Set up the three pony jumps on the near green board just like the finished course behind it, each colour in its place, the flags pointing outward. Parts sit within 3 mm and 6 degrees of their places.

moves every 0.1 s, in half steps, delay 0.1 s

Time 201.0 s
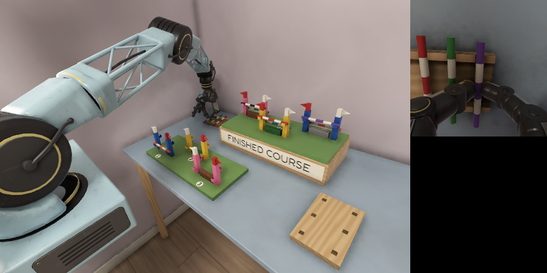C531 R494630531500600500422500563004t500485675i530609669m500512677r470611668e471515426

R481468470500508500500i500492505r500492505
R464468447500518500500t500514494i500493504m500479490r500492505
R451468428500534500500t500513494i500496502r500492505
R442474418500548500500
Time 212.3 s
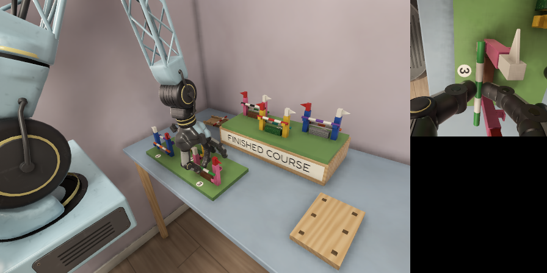C531 R484618396511599504572489569004t500486675i530595676m500513678r470594676e454438376

hold
hold
hold
R498500499502500501500
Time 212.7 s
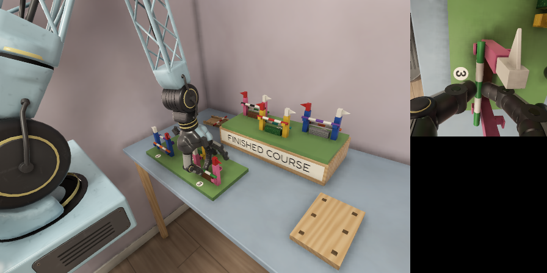C531 R484619396511599504572489568004t500486675i530595676m500513678r470594676e455438377

R501500498503500503500
R503500499503498503500
R503502499505498504500
R500504500t500509497m500486494
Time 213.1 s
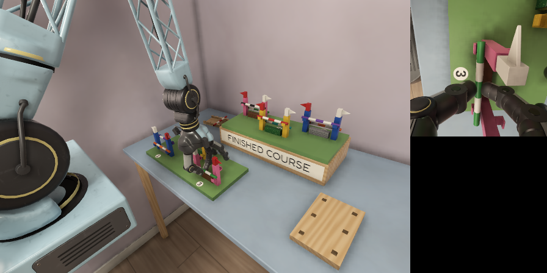C531 R484620397509599507572489569004t500486675i530595676m500513678r470594676e459438374

R503506499
R500508500
R500508500
R500508500t500508497m500487495
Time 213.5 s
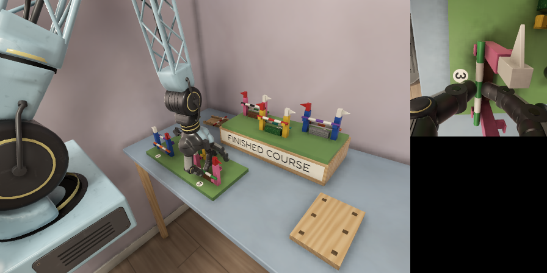C531 R484621396508599507572489569004t500486675i530595676m500513678r470594676e462439374

R500508500t500507497m500488495
R500506500m500489495
hold
Rm500489496
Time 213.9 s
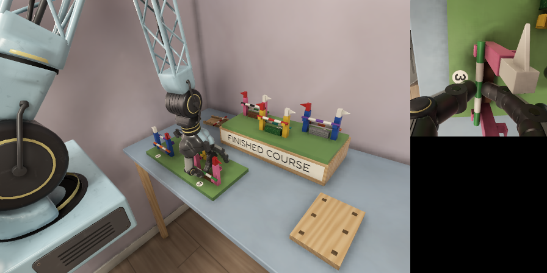C531 R484623396508599507572489569005t500485675i530595676m500513678r470594676e462440375

hold
Rm500489495
R498502499t500503499m500494498
Rt500499500m500499500
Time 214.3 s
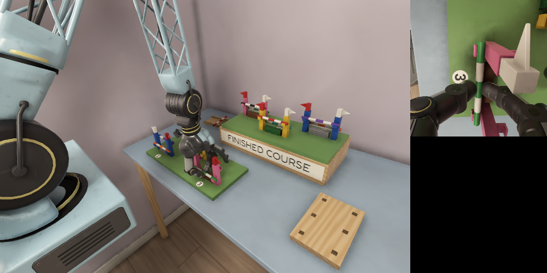C531 R484623396508599507572489569005t500486675i530595676m500513678r470594676e462440375

R500502500m500501500
Rt500499500
R502500501t500499500m500501500
R502494501t500499500m500501500
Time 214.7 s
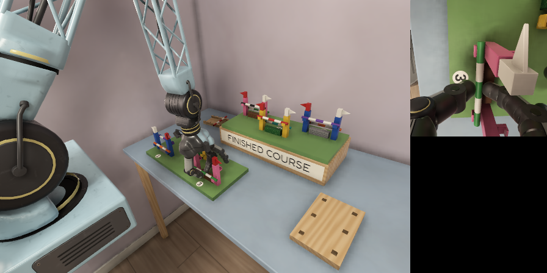C531 R484623396508599507572489569008t500484676i530595676m500515678r470594676e463441375

R500486500t500495500i500502499m500504500r500502499
R498476499t500495500i500515492m500505500r500515492
R500454500t500497500i500517491m500502500r500517491
R500424500i500517490r500517490
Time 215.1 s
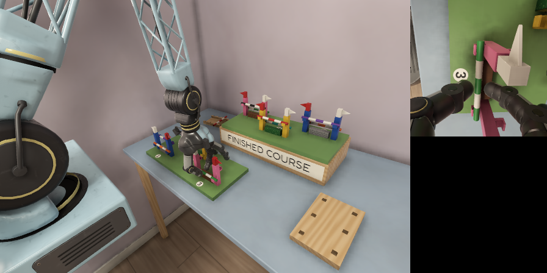C531 R484617397508599507572489569016t500480676i530606671m500519678r470605671e459436370

R499402502i500514490r500514491
R499394508500498500500i500513490r500512491
R495410533500492500500r500510492
R485438565499486502500i500506495r500507494
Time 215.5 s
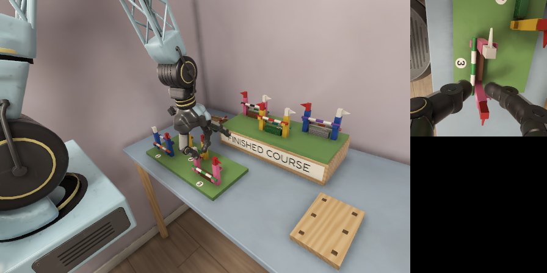C531 R484596399509599509570488570016t500479676i530621660m500518678r470620661e444424353

R477472597497474503500i500503497
R473502617497460503500e508520560
R474522624497452503500e525534577
R479530628497446501500
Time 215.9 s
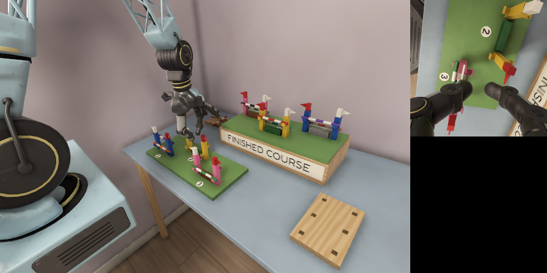C531 R478595423505600507549491587016t500479676i530624657m500518678r470624657e444428363

R490534627499444502500
R499536626499442502500
R514536624499442502500
R525536622497442501500
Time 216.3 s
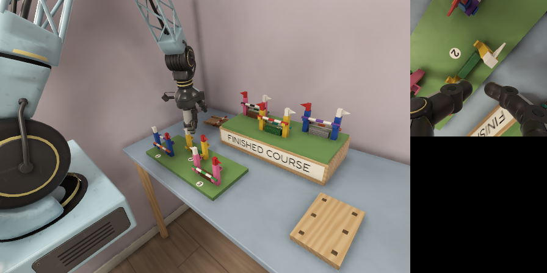C531 R477602450501600506508494600016t500479676i530624657m500518678r470624657e455440380

R540536618497444501500
R552538616500444500500
R562538612500444500500
R570536605499442497500
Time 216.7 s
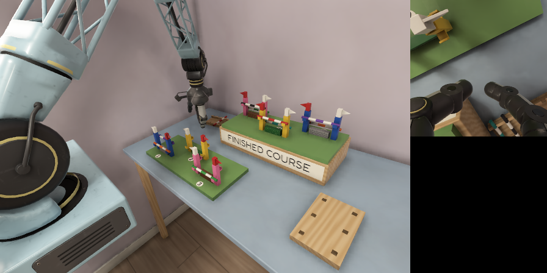C531 R487610475498600502465497594016t500479676i530624657m500518678r470624657e469458395

R579536598499444497500
R586536592501446498500
R594534585501452498500
R593532576502462496500
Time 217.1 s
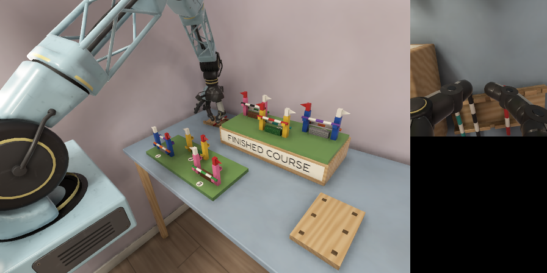C531 R505617495498600500431499572016t500479676i530624657m500518678r470624657e482481404

R580528566502474496500
R566526549501486498500
R545520531
R528514516
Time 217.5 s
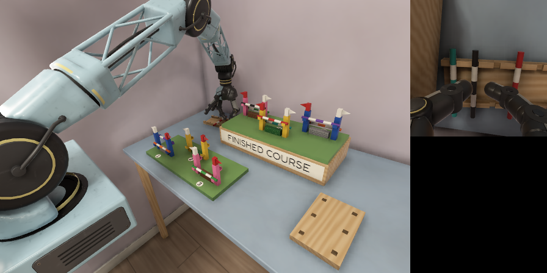C531 R520623506499600499422500563016t500479676i530624657m500518678r470624657e488499410

R513508506503500497500
hold
hold
R500498500
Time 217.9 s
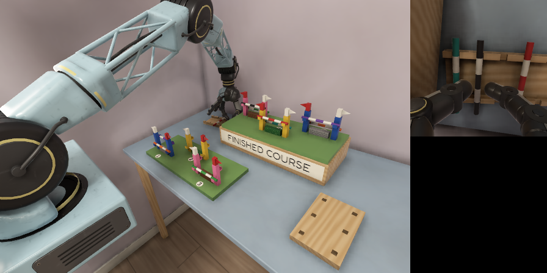C531 R521624507500600500422500563016t500479676i530624657m500518678r470624657e488500411

hold
R500504500
R499510502
R499516502
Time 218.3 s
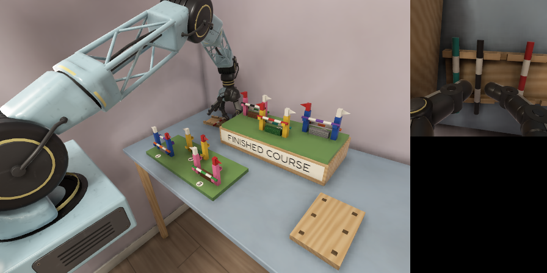C531 R521625507500600500422500563016t500479676i530624657m500518678r470624657e488501411

R499522502
R500522500
R500522500
R500516500t500504500m500496500
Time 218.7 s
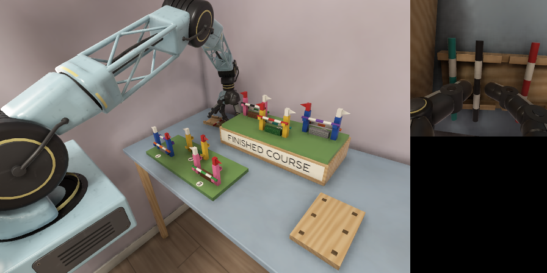C531 R521630508500600500422500563016t500479676i530624657m500518678r470624657e488504412

R501508498t500505500m500495500
Rt500505500m500495500
Rt500503499m500496498
R500500500t500508497i500498502m500488495r500496504
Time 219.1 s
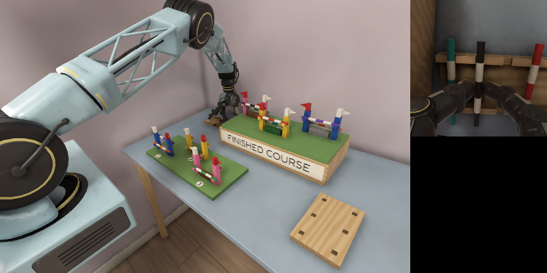C531 R521631507500600500422500563008t500483676i530624657m500514678r470624657e488504412

Rt500512495i500495504m500481491r500493506
Rt500512495i500493506
Rt500512495i500492506m500482492r500492506
Ri500492506r500492506
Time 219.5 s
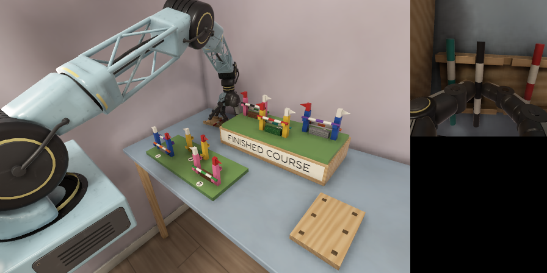C531 R521631507500600500422500563005t500485675i530618662m500512677r470617663e488504412

Rt500511495i500492506r500492506
R499500502i500492505r500492505
Ri500492505m500483492r500492505
R497500501i500492505r500492505
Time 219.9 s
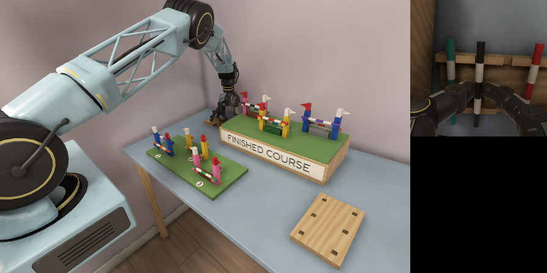C531 R521631508500600500422500563004t500485675i530609668m500512677r470607670e488505412

Ri500493504r500492505
R497500501i500494504m500482492r500492504
R497500501t500512495i500493504r500494503
R497502503
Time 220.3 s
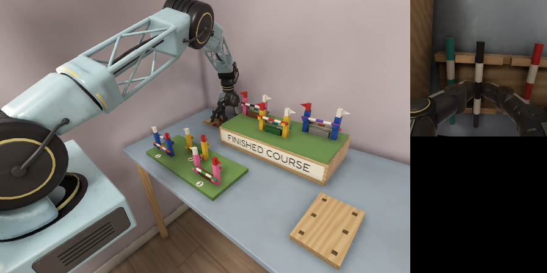C531 R521631508500600501422499563004t500484675i530603672m500512677r470603672e488504412

R497502503i500493504r500493503
R497502503
R494502504
R493504506i500495502r500494503
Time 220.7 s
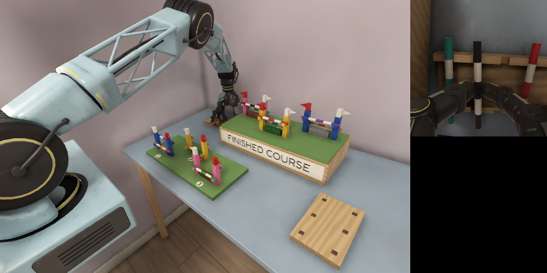C531 R520630509499600501422499563004t500484675i530599674m500512677r470600674e488504413

R500500500500500500500
R501504498
hold
hold
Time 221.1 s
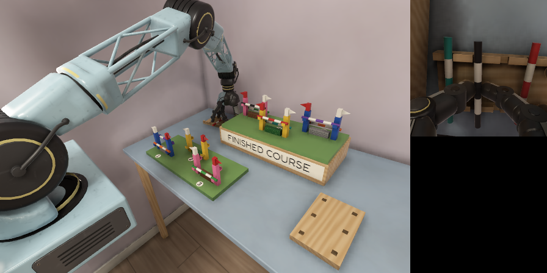C531 R520630509499600502422498562004t500484675i530596675m500512677r470598675e488504412

hold
hold
R498502499496500498500
R498492499
R497474503
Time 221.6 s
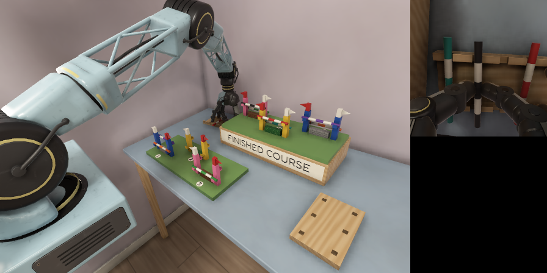C531 R520630509499600501422498562004t500484675i530596676m500512677r470597675e488504412

R488442508499492497500
R477412512499482497500
R469392502498466499500
R466384483497452501500
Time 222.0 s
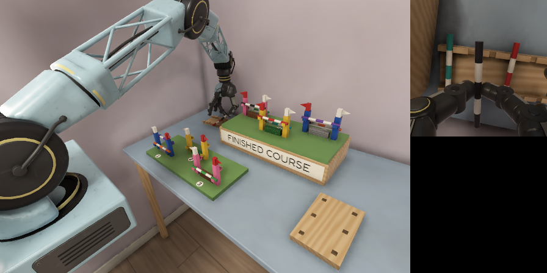C531 R516613510500600500414500551004t500484675i530595676m500512677r470595676e485493410

R464390452497442501500
R463402425499436502500
R468424399499436502500
R473446381497436501500
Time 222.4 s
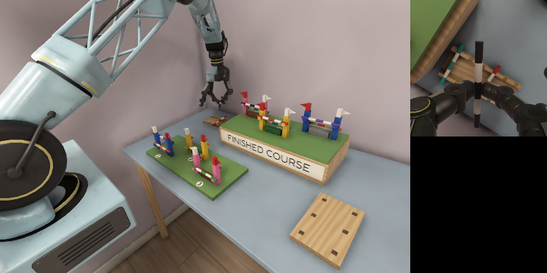C531 R508592495500600500400500508004t500484675i530595676m500512677r470595676e485471394

R477468372496434500500
R479482369497434503500
R482494366497436503500t500513494m500484493
R483502364497438501500
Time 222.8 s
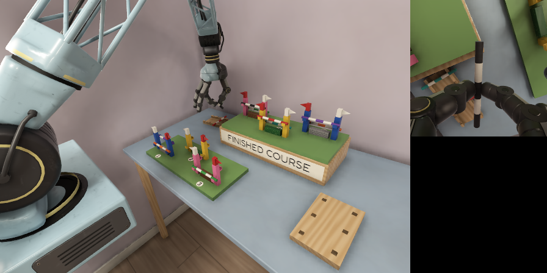C531 R503587468501600499409501460004t500484675i530595676m500512677r470595676e487455373

R482506366497446501500
R484508366497458501500
R486514367497474503500m500482492
R485522369497488503500
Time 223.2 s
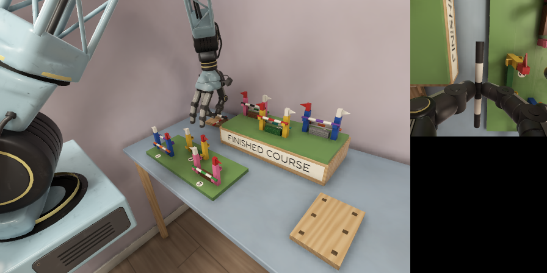C531 R500589439502600499426501433004t500485675i530595676m500512677r470595676e485444354

R484532373
R478542377
R474558390
R471572407
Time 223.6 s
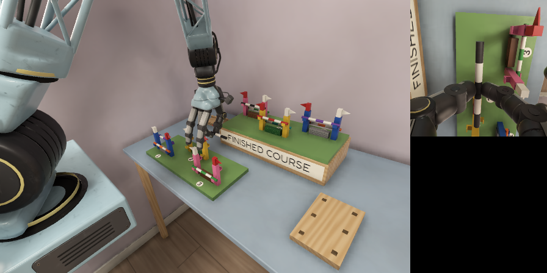C531 R495598413501600499427500432004t500485675i530595676m500512677r470595676e482438344

R475570432
R477560457
R485542478
R492524492
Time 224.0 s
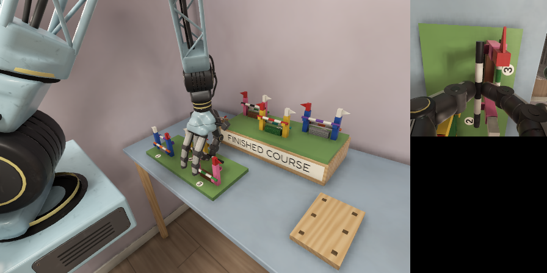C531 R491612403501600498427499432004t500485675i530595676m500512677r470595676e484441348

R497510497
hold
hold
hold
hold
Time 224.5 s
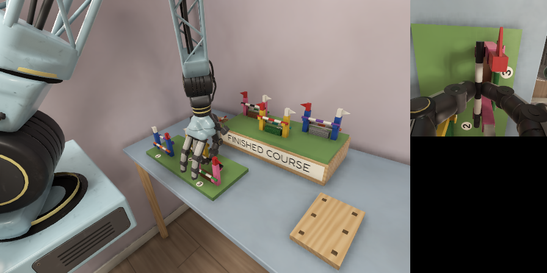C531 R490613402501600498427499432004t500485675i530595676m500512677r470595676e485442349

R497500501497500497500
R496500500495502496500
R496500500495502496500
R498502499
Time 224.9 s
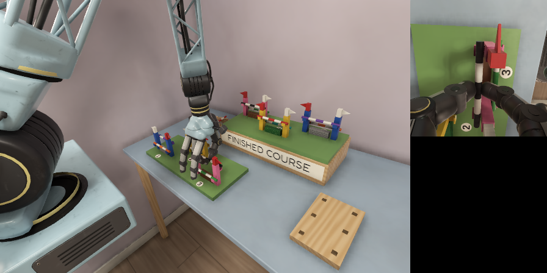C531 R490613402503600495426499432004t500485675i530595676m500512677r470595676e483441352

R498506499
R499510502
R499510502
R500508500
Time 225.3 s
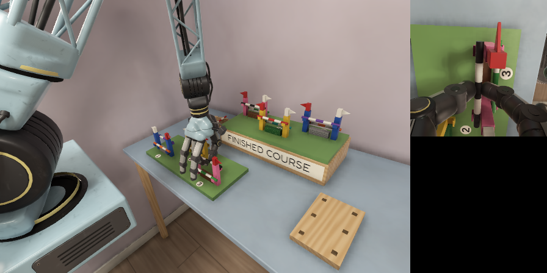C531 R490615402503600495426499432004t500485675i530595676m500512677r470595676e483442354

hold
hold
hold
Rt500507497m500491496
Rt500499500m500499500
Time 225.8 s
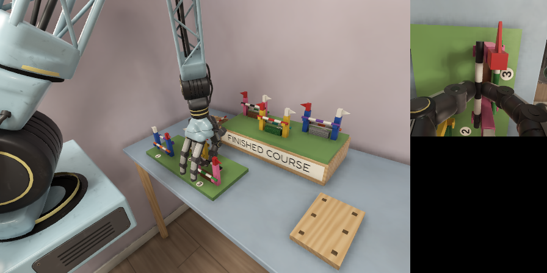C531 R490615402504600495426499432004t500485675i530595676m500512677r470595676e483443354

Rm500501500
Rt500499500
R500498500t500499500
R500492500m500501500
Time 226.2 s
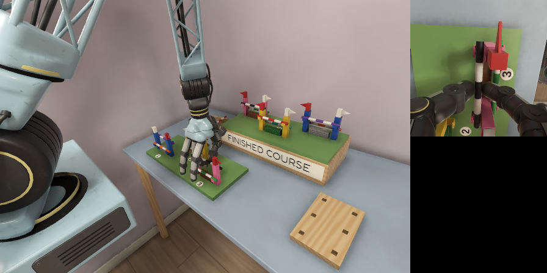C531 R490615402504600495426499432008t500483675i530595676m500514678r470595676e483442354

R500482500t500496500m500503500
R499468502t500498499m500501499
R500442511t500496500i500504498m500505500r500504498
R502420525t500493500i500515492m500508500r500516492
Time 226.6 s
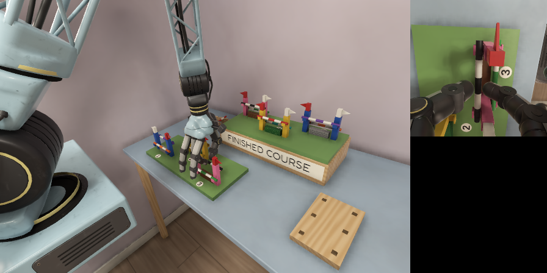C531 R489610403504600495426499432012t500480675i530595676m500516677r470595676e480438349

R503416554500498500500t500489501i500517491m500512501r500517491
R504424585t500487501i500521487m500513501r500516490
R508448612501496503500t500486500i500516488m500513500r500512491
R507472623501496503500t500487500i500512491m500512500r500512491
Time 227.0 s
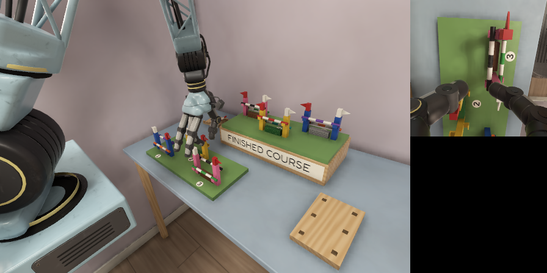C531 R490593416504600496427500432035t500470676i530615665m500528678r470612667e477436347

R509496628501496503500t500487500i500507494m500512500r500510492
R507510630501496503500t500487500m500512500
R506522627502496501500t500487500m500512500r500503497
R506528625502496501500t500487500i500501499m500512500
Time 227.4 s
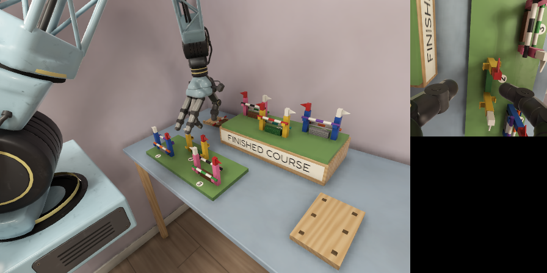C531 R492592444502600495429498429063t500456676i530624658m500542678r470623658e485448363

R506534625504496502500t500487500m500512500
R509538624504496502500t500487500m500512500
R510542622503496499500t500488500m500512500
R507542623503496499500t500492500
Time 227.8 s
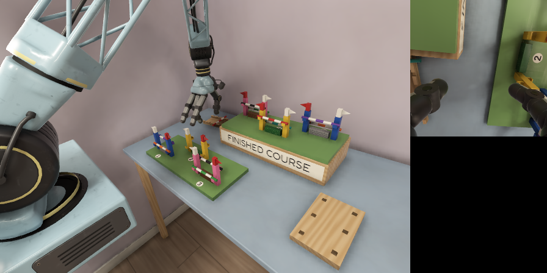C531 R494599471500600496431497427091t500442676i530624657m500556678r470624657e491465382

R507542623504496500500
R510542622504496500500
R508542621504496500500
R506542621504496500500
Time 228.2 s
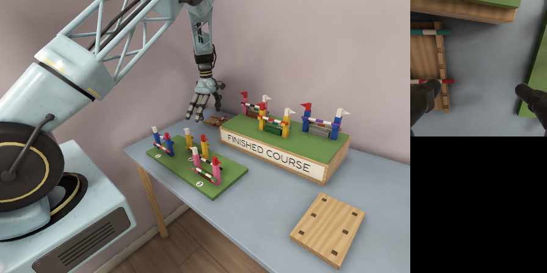C531 R495608497499600496434496425103t500436676i530624657m500562678r470624657e491486401

R505540613503496499500
R505540603503498499500
R504540585
R505540563
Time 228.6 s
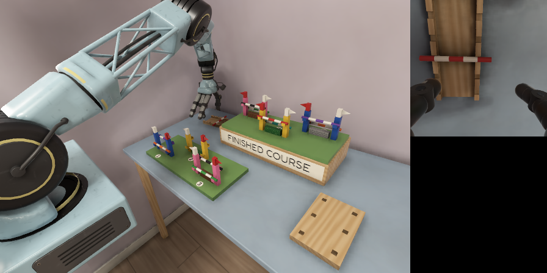C531 R496617520497600496435496424103t500436676i530624657m500562678r470624657e484509417

R503532538
R503524519
R501510507
hold
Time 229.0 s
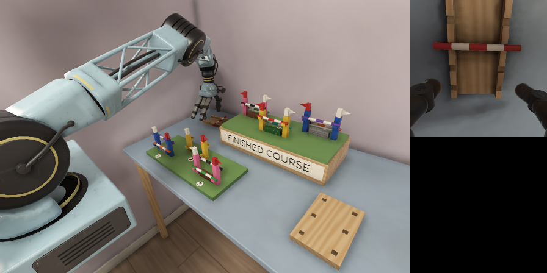C531 R496623528498600497435497424104t500436676i530624657m500562678r470624657e481517421

R500500500
hold
hold
R501510498500498500500
